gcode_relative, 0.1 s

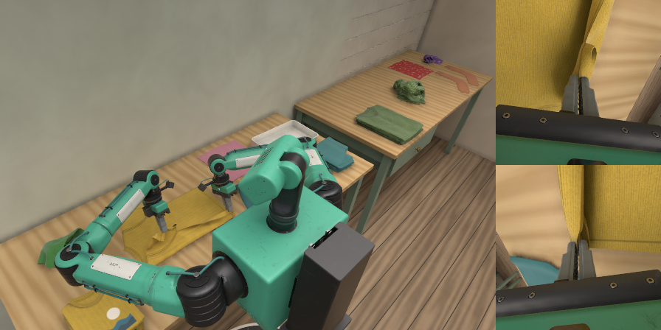R 471 -204 844, -39 0 -92, 92 1 -39, 4. L 522 85 887, -39 0 -92, -92 -1 39, 3. Base. Camera -313 540 1946, 54 -57 -62, -69 -72 6

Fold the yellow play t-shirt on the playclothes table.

T1 G91 G1 X2.0 Y0.2 Z-2.3 A0.0 B2.1 C0.0 S1.4
T2 G91 G1 X6.6 Y-0.1 Z-8.1 A0.0 B2.0 C0.0 S1.4
